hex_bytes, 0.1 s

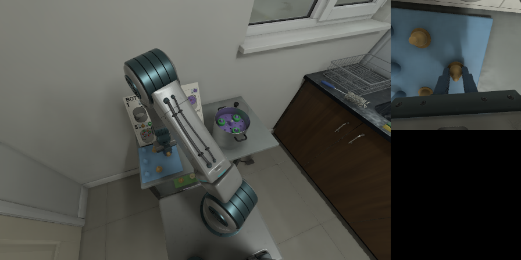R -155 746 414, 0 100 0, 88 0 48, 23. Base. Head -18 52. Camera 781, 0 79 61, 100 0 0

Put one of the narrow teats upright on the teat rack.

800800729800800800E73800800800800800
